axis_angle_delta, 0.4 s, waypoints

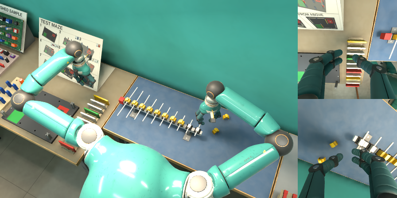R 450 -140 112, -2 3 -100, -52 85 3, 21, tips 0 -19 145, 12 19 147, -12 19 147. L 367 457 168, 0 0 -100, -3 -100 0, 24, tips 0 21 146, 12 -20 147, -12 -20 147. Base. Camera -244 -263 1262, 49 30 -82, 45 -89 -5

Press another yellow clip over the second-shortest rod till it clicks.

right position: 1.9 -4.9 -4.0; rotation: -0.04 -0.04 1.00 22.6; gripper: 2.1; thumb: 0.0 0.0 0.0; index: 0.0 0.0 0.0; middle: 0.0 0.0 0.0
left position: 0.0 0.0 0.0; rotation: 0.80 0.60 0.05 0.1; gripper: 2.4; thumb: 0.0 0.1 0.0; index: 0.0 0.1 0.0; middle: 0.0 0.0 0.0
base: 0.0 0.0 0.0
